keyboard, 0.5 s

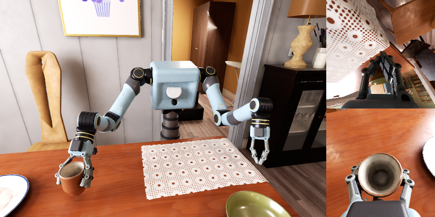R -292 450 421, -4 66 -75, -100 0 6, 76. L 397 460 559, -6 89 -45, 82 -21 -53, 0. Camera 527, 1 38 92, 100 -2 0

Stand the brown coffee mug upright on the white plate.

R> a117 f1 s4 e13 x32
